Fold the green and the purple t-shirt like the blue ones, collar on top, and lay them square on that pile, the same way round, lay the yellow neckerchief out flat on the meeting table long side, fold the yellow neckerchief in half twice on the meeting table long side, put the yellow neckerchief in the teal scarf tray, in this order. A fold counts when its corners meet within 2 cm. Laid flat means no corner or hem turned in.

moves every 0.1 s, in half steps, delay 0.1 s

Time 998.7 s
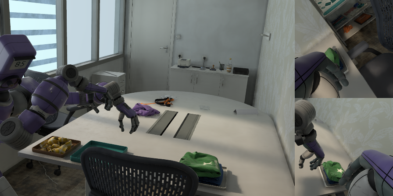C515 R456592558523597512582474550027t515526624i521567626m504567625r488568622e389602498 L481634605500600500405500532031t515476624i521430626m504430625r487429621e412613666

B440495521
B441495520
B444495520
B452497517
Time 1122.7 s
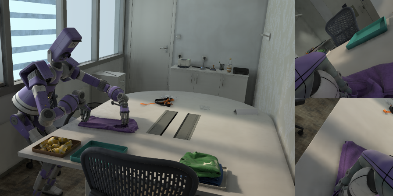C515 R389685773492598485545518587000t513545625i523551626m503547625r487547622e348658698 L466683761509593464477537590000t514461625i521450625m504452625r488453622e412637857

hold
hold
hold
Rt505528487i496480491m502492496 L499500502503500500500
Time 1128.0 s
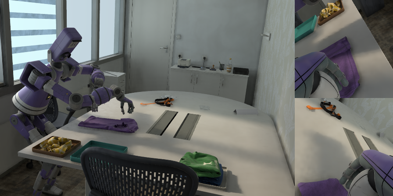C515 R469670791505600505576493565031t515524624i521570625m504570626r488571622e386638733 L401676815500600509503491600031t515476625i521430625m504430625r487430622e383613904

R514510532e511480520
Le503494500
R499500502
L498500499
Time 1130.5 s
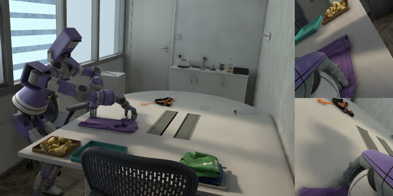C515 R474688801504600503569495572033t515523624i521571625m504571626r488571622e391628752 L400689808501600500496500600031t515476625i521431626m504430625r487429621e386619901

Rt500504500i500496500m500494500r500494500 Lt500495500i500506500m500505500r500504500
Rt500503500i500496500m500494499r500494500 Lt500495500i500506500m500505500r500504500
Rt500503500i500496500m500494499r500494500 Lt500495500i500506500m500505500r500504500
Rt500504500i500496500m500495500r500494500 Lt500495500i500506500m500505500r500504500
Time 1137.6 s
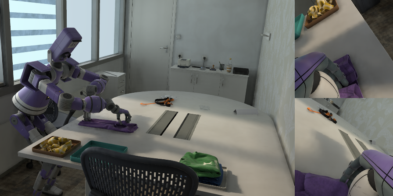C515 R466681764517597517569476568033t515523624i521571625m504571625r487570622e378631703 L394685784501598518506482598031t515476624i521430625m504430625r487431621e408630872

R502498497494500505500 L500500497
hold
hold
hold
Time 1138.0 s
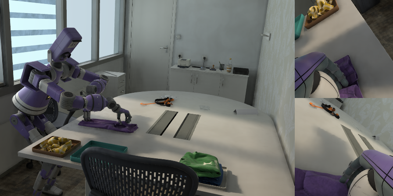C515 R466681763513598512570482569033t515523624i521571625m504571625r487571622e379629705 L394685783501598518506482598031t515476624i521430625m504430625r487430621e409630872

R497498490498500503500r500496500 L500490497t500498500r500504500
R494494481495500507500t500508499i500496499m500498499r500494500 L499480494t500490498i500505499m500503499r500505500
R494490474493500507500t500501500i500498500m500498500r500499500 L497470493500498500500t500498500i500501500m500501500r500503500
R493486468491500509500t500505500i500497500r500498500e501474488 L500464497500496500500t501491498i500505499m500503499r500503500
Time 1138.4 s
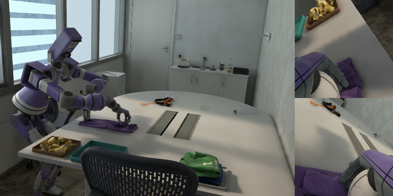C515 R465681761510599510571485569030t515525624i521570625m504570625r487568622e379628704 L394683783501598518506482598027t515473624i521432625m504431625r487433621e409630871

R489482463493504507500t501513496i500492498m500496499r500497500 L506462502497492500500t500505501i500498501m500500501r500497500
R486476461494510505500t500502500i500499500m500499500r500499500 L515462506496486499500
R483470461497514505500t499494502i500503501m500501501r500503500 L536462518496480499500
R483462461499516502500m500502501 L558464529493476500500
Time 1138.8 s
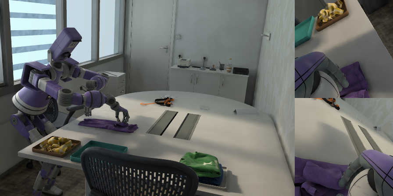C515 R462677753506600505574493567016t516534622i521564624m504567624r487565622e378623699 L395675783500599516500484599026t515473624i521432625m504432625r487432621e410626872

R483460461499518502500t500495501 L576466539493474500500
R484460467499518502500 L586468541494474498500
R488466469499518502500 L594472537494474498500
R489474470499518502500 L597480529493474500500e487478522
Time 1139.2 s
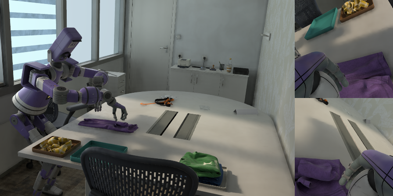C515 R458667744505600503583494556028t515525625i521568625m504569625r487569622e373618692 L413666791498599510479490597028t515475624i521431626m504432626r487431621e405620883

R490486476502516501500 L589490516494474498500e497486508
R492494480502514501500 L583494505493476495500
R495500479500514500500 L578498497493478495500
R496500482500514500500e491488489 L582502495493478495500
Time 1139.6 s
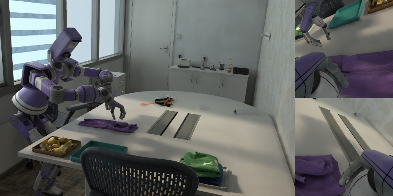C515 R456664739505600503589494545029t515525625i521568625m504569625r487569622e369616688 L433664793498600505461495592028t515475624i521431626m504432626r487431621e404617886

R494502484499514502500e490492490 L583502493493478495500
R494500484500514500500e491498491 L586500490493476495500
R495500487500512500500 L584500486493478495500
R495500489500512500500 L584500481495478494500
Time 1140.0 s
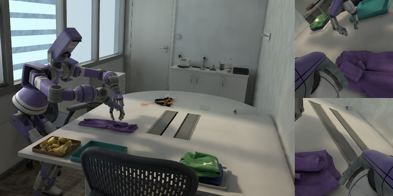C515 R455665736505600502593494536029t515525625i521568625m504569625r487569622e367614685 L449664792500600500447500585028t515475624i521431626m504432626r487431621e407619881

R499498492500512500500 L569500482496482495500
R501500496500508500500 L550500484495486497500
R500500500500504500500 L526500491
L510500497500498497500
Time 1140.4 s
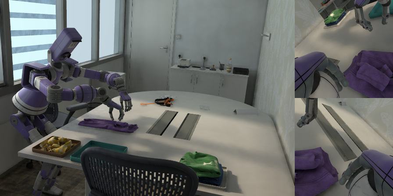C515 R455665734505600502596495528029t515525625i521568625m504569625r487569622e366614685 L465664787502600496436504576028t515475624i521431626m504432626r487431621e411621873

Le502490501
hold
hold
R513502502499502502500i500501500 L511502491500498500500m500499500
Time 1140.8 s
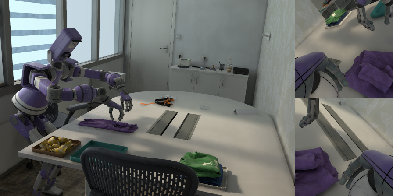C515 R455665734505600502596495528029t515525625i521568625m504569625r487569622e366614685 L465664787503600496436505576028t515475624i521431626m504432626r487431621e412620873

R527502507499504502500 L524504480502494501500
R539506511499508502500 L538508471502490501500
R545512512499510502500 L545512464502488501500
R547516514499510502500 L545516464502486501500
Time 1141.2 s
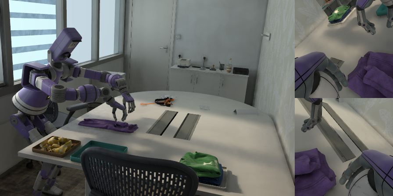C515 R461666735504600501597496524029t515525624i521569625m504569625r487569622e371615689 L472666782502600497431504573029t515475624i521431626m504431626r487431621e414620867

R546518515499510502500 L543518464502486501500
R544520514499510502500 L539522466502488501500
R541524514499512502500 L536524469502488501500
R540530516500512503500 L535530471502488501500
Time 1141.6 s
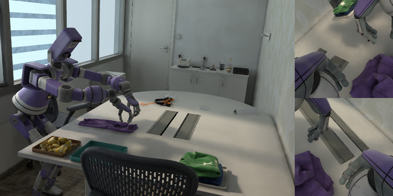C515 R471670738501600500599499516029t515525624i521569625m504569625r487569622e379617698 L481670775501600499425501566029t515475624i521431626m504431626r487431621e418622854

R538532515499510504500 L531534473503488502500
R531530512498508503500 L525532478503490502500
R520528509499508502500 L519526484502492501500
R509518504 L510516493
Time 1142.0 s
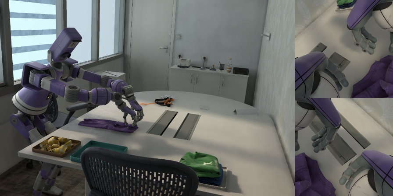C515 R478676741498600500600502510029t515525624i521569625m504569625r487569622e386619710 L486676770498600501420498560029t515475624i521431626m504431626r487431621e419624841

hold
hold
hold
R501506498t500497500i500502500m500502500r500503500 L498508499t500502500i500498500m500498500r500498500
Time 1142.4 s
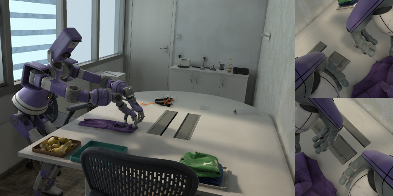C515 R479678742498600500600502507029t515525624i521569625m504569625r487569622e387620712 L488678769498600501419498559029t515475624i521431626m504431626r487431621e419624838

R501512498 L498516499
R500520500t500498500m500502500e502502504 L498522499m500499500
R498524499 L497526500
R500528497 L499530502
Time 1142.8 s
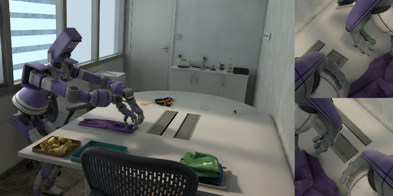C515 R479681741498600500600502507034t515522624i521571625m504571625r487572622e387621713 L487682768498600501419498559033t515477624i521430626m504429626r487429621e419626838

R500530500 L500530500
R502526501 L500526500
R500520500 L502518501
R500510500 L502508501
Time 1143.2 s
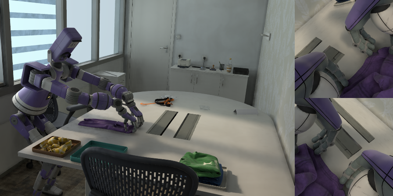C515 R479687741498600500600502507034t515522624i521571625m504571625r487572622e387624715 L487688769498600501419498559033t515477624i521430626m504429626r487429621e418629837

hold
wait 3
Rt500506500i500495500m500495500r500494500 Lt500496501i500505500m500506500r500505500
hold
Ri500494500m500495500r500494499 Lt500495500i500506500m500506500r500505500
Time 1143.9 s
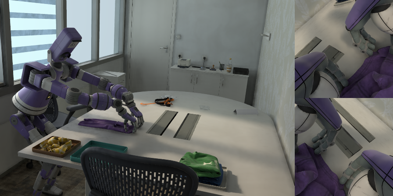C515 R479688741498600500600502507032t515523624i521570626m504570625r487570622e387624715 L487688769498600501419498559031t515477624i521431626m504431626r487430621e418629837

Rt500505500i500494500m500495500r500494499 Lt500493500i500506500m500506500r500505500
Rt500505500i500494500m500495500r500494500 Li500506500m500506500r500505500
Rt500505500i500494500m500494500 Lt500494500i500506500m500506500r500505500
Rt500505500i500494500m500494500r500495500 Lt500493500i500506500m500506500r500505500
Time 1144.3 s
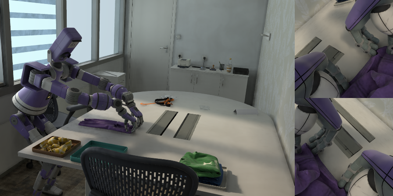C515 R479688741498600500600502507019t515529625i521562626m504563626r487562621e387624715 L487688769498600501419498559017t515470625i521438626m504439626r487437621e418629837

Rt500506500i500494500m500494500r500495500 Lt500493499i500507499m500506499r500505500
Rt500506500i500494500m500494500r500495500 Lt500493499i500507499m500506499r500505500
Rt500507499i500493499m500494499r500495500 Lt500493499i500506499m500506499r500505500
Rt500507499i500493498m500494499r500494500 Li500505500m500505500r500505500
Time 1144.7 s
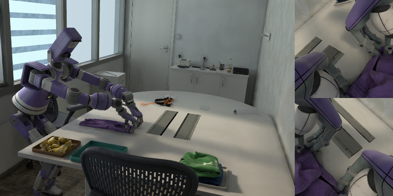C515 R479688741498600500600502507008t515533625i521556626m504557626r487557622e387624715 L487688769498600501419498559005t515465625i521445626m504445625r487443622e418629837

Rt500507500i500494499m500494500r500494500 Lt500497499i500506499m500506499r500505500
Rt500506500m500495500r500494500 Lt500497499m500504499r500506500
Rt500508499 L500504500t501485496i499508497m501504498
Rt500509499m501497499 Lt502474490i499513494m501506496
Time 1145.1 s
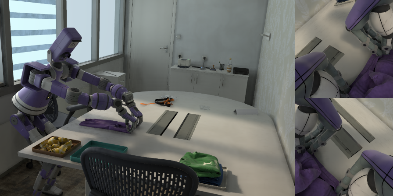C515 R479688741498600500600502507000t515538626i521549625m503550626r487549622e387624715 L487688769498600501419498559000t515465625i521449626m503450626r487450622e418629837

R498504499t501514495i499495498m501495498 L500500500t503467486i498517492m501509495
R498496499500498497500t503524490i498488495m501492496 L499492502
R494486501t504533484i497482491m501490494 L497480500498502496500t503469486e504488518
R490474503501498496500t505530486 L493470503496504495500i496518492
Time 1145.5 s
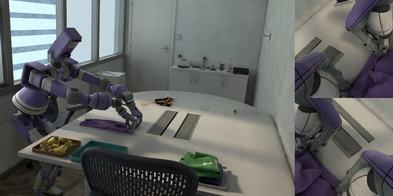C515 R479687741499600500600501508000t513544625i521550626m504547625r487546622e386624714 L487688769498600501419498559000t516461625i523448626m503450626r487453622e418629837

R485464504500498493500 L489464505496504495500i496519492
R480464503501498491500 L484464506496502495500
R479468502502496494500t504527487 L480466503495502494500m502510495
R480474503501498496500 L480474503496502495500t503469485
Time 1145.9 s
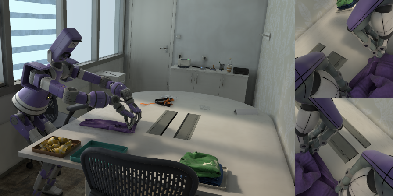C515 R477681742503600500600497509000t514547624i523550625m505547625r487546622e383622707 L485681769502600499420503560000t515461625i522449626m503450625r487453622e418626844

R487482505501498496500t501496500i498501500m499504500r500504500 L485484504t503469486
R493492503 L493492503498500499500
Rt500498500i498498499
Rt502519492i498486494m500496498
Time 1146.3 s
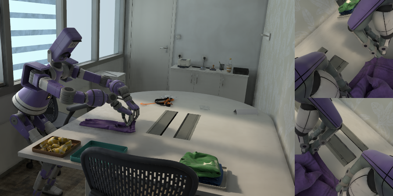C515 R473676743507600501599493511000t515545624i522552626m504548625r487548622e381621702 L482676770505600496421506561000t516461625i522450626m506450626r487453622e418626849

Rt504526488i498484493m501493497r500501500
Rt504522490i498486494m501494497
Rt504517493i498488495m501495498
Rm500495497
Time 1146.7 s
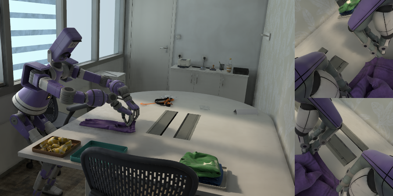C515 R473676743507600501599493511000t513546623i520552626m504550625r487551622e381621702 L482676770506600496421507561000t516461625i522449626m506450626r487453622e418626849

Rt504515493i500488495
Rt503514494m500496497
Rt504515494m501496498
Rt504519491i500486494m501495497
Rt504520491m501494497
R501500498t503514494i498490496m501497498r500503500 L503504500502500501500
R506502499500502503500t502496499i498502499m500509500r500510500 L506510499
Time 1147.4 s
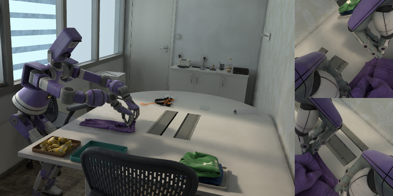C515 R473676743507600501599493511000t514548623i524550625m504550625r487551622e381621702 L482676770505600496421507561000t516461625i522449626m506450626r487453622e418626849

R510504497500502507500t501477502i499517501m500516501r500520500 L510516497502498504500
R511504498500502507500t501473502i500520501m500519502r501516500 L512524496502498504500
R512504496498504506500i499518500m500516500r500511500 L515526496502498504500
R512506496498504506500i499509499r500506500 L515526496504496505500
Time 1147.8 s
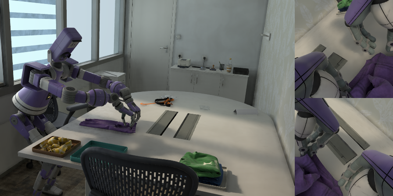C515 R475677742503600501600497509028t515525625i522568626m504568626r488570622e383620705 L484681770503600498420503560000t516461625i522449626m506450626r487453622e418627845

R511504498500502507500 L514522498
R508504499m500501500 L510516497503498502500
R506502499499502502500 L506510499
L503504500
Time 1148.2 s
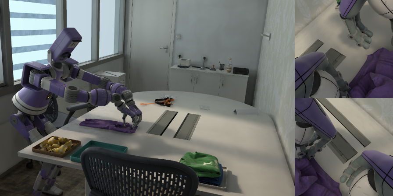C515 R477678742499600500600501508040t515519625i521574625m504574625r487575622e385620710 L487685769500600500419500559000t516461625i522449626m506450626r487453622e418628840

R500500500500500500500
hold
hold
R500504500
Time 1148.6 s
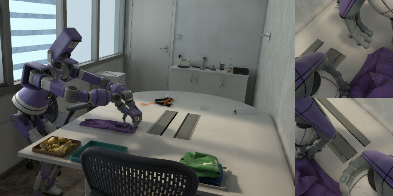C515 R477678742498600500600502507040t515519625i521574625m504574625r487575622e385620710 L487685769500600500419500559000t516461625i522449626m506450626r487453622e418628839

R503512500
R507520500
R507526500
R504528501e504506512
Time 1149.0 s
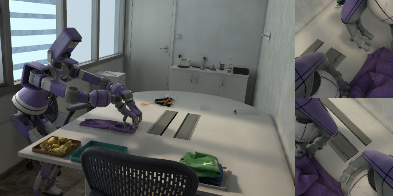C515 R478681742498600500600502507040t515519625i521574625m504574625r487575622e386621711 L487685769500600500419500559000t516461625i522449626m506450626r487453622e418628839

R502530501
R500526500
R498524499
R500512500
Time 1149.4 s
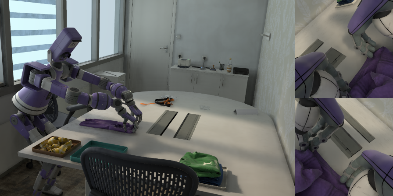C515 R479687742498600500600502507040t515519625i521574625m504574625r487575622e386624714 L487685769500600500419500559000t516461625i522449626m506450626r487453622e418628839

hold
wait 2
R500504500t500505500i500497500m500497500r500496500
Rt500506500i500495500m500495500r500494500
R500506500t500506500i500495500
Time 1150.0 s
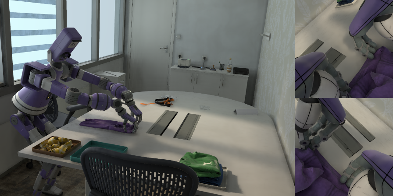C515 R479688742498600500600502507040t515519625i521574625m504574625r487574622e386624714 L487685769500600500419500559000t516461625i522449626m506450626r487453622e418628839

Rt500506500i500495500m500495500r500494500
Rt500506500i500495500m500495500r500494500
R500508500t500506499i500495500m500495500r500494500
Rt500507499i500495500m500495500r500494500
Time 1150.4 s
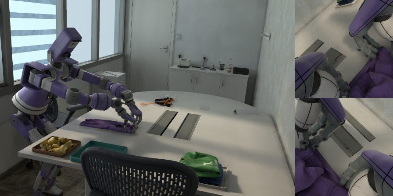C515 R479688742498600500600502507029t515524625i521568625m504568625r487567622e386624715 L487685769500600500419500559000t516461625i522449626m506450626r487453622e418628839

R499510502i500495500m500495500r500494500
Ri500494500m500495500r500494500
Rt501505500i500494500m500495500r500494500
R500508500i500494500m500495500r500494500
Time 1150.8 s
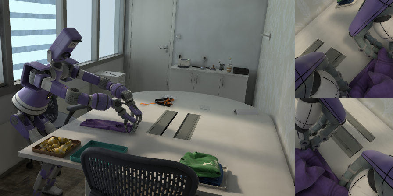C515 R479688742499600500600501507017t514529624i521561626m504561625r487558622e386624715 L487685769500600500419500559000t516461625i522449626m506450626r487453622e418628839

Rt501501500i500493500m500494500r500494499
Ri500492499m500494499r500494499
Ri500491498m500494499r500495500
Ri500492498m500494500
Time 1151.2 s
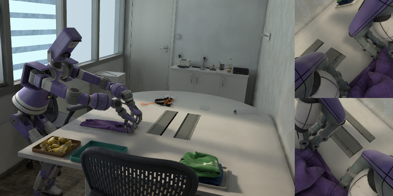C515 R479688742499600500600501507012t514529625i521556627m504556626r487551622e386624715 L487685769500600500419500559000t516461625i522449626m506450626r487453622e418628839

Rm500494500
Rm500494500
Rt501515496i499493497m501496497
R497502500t503527491i498487494m501493495 L500498500
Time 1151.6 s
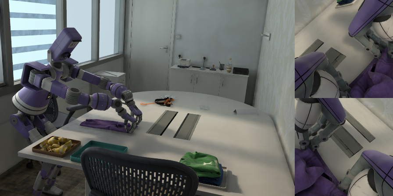C515 R479688742499600500600501507006t515529625i522549625m503551626r487547622e386624715 L487685769500600500419500559000t516461625i522449626m506450626r487453622e418628839

R496492499501498498500t504536486i497483491m501491494 L500496500
R497478498501498496500 L497492500498502499500
R496466499500498493500 L492486501497504498500
R488460504500498493500i497481491m502489495 L487478505496504495500
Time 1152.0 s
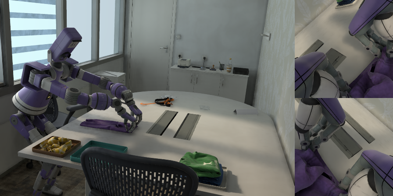C515 R478686742500600500600500508001t515533624i522548625m503550625r487547622e386624712 L487684769500600500419500559000t516461625i522449626m506450626r487453622e418628840

R482460504500496493500 L483472507496502495500e501488537
R479468505502496494500t504533485 L481470506496502495500
R479478505501498496500t504534485m503488494 L482474504498502496500
R485486504 L488484504498502499500
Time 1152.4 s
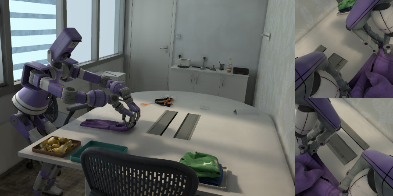C515 R475678743506600501599494511000t514533625i521548625m502549626r487547622e382621705 L483679770505600497421505561000t516461625i522449626m506450626r487453622e418626847

L496494502
hold
hold
hold
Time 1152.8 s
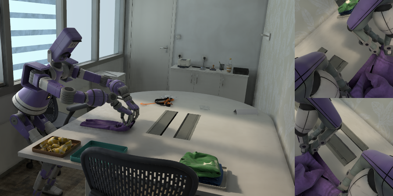C515 R473676743507600500599493511001t515533625i521548625m508549626r487547622e381620703 L482676770505600496421506561000t516460625i522449626m506450626r487453622e418625850

R494488501501500498500e497488490 L493486500498500499500
R489474502501498496500 L486472502496502495500
R480460503500498493500 L481460506495502494500
R474454509501498491500 L474456506495502494500
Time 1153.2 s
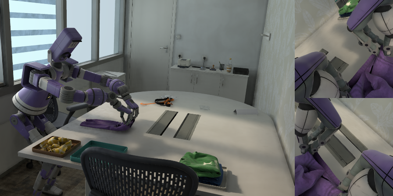C515 R472673743508600501599492511001t515533625i521548625m508549626r487547622e380619701 L480673771507600495422509562000t516461625i522449626m506449626r487453622e418625852

R470452508503496492500 L470452508495502494500
R468456507503496492500 L469456510495504494500
R467458506501498491500 L469458510495504494500
R463460508501496491500 L466460510495504494500
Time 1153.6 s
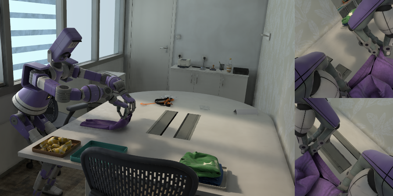C515 R466663745515599502598485513001t515533625i521548625m508549626r487547622e376616694 L474663772512599490424515563000t515461625i521450625m506449626r487453622e416623860

R460460508501496491500 L461462509495502494500
R457460509500498493500e475484473 L459464510495502494500e487486535
R456464510502496494500e476484475 L456466510495504494500i498517492
R456468510503496492500e474486474 L455466512495504494500
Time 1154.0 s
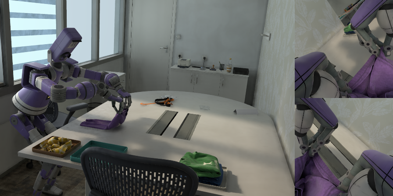C515 R458654747522598503596478515001t515533625i521548625m508549627r487547622e370614688 L466655774517598486426522563000t515461625i521451625m506449626r487453622e414621867

R463476508502498494500e479494481 L460474511495502497500
R474482506501498496500 L470482508497502498500
R485490504 L483490503i499518492
hold
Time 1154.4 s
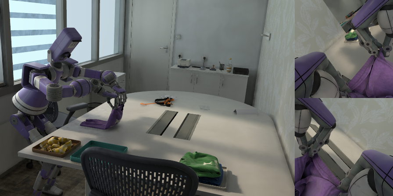C515 R450649749527596505595473517001t515533625i521548625m508549627r487547622e365612684 L458649776520596482428527564000t515461625i520450625m506449626r487453622e411619874

hold
Lt504468485
hold
hold
